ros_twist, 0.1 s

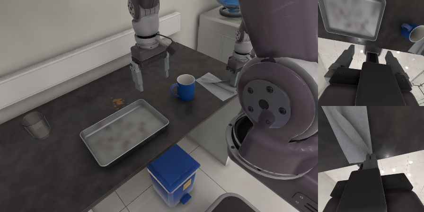R 387 -278 41, 0 5 -100, -11 -99 -5, 2. L 450 129 235, 0 0 -100, 0 -100 0, 94. Camera 11 433 609, 59 -43 -68, -64 -76 -7

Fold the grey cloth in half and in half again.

right_twist: {linear: {x: 0.001, y: 0.009, z: 0.053}, angular: {x: 0.00, y: 0.00, z: 0.00}}
right_gripper: {position: 0.001}
left_twist: {linear: {x: 0.000, y: 0.000, z: 0.000}, angular: {x: 0.00, y: 0.00, z: 0.00}}
left_gripper: {position: 0.094}
